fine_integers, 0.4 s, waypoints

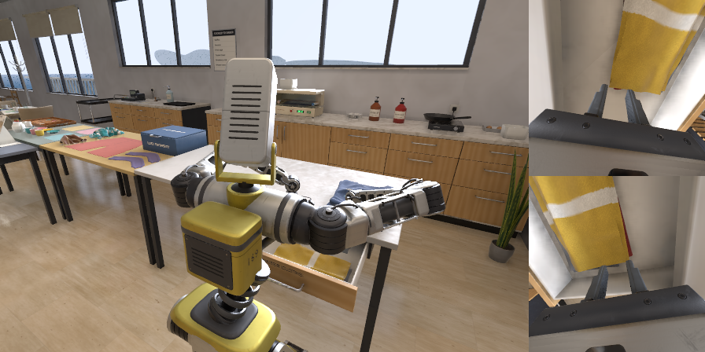R 426 -209 798, -11 2 -99, 99 0 -11, 33. L 433 44 798, -10 -2 -99, -99 1 10, 33. Base. Camera -493 -358 1448, 81 46 -37, 50 -87 1
42641,-20879,79793,-21543,-21577,956,3289,43331,4352,79796,21550,-21657,-952,3268,0,0,0

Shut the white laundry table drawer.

42807,-20931,84212,-21566,-21597,907,3743,43150,4325,84190,21575,-21671,-917,3721,-70,0,0
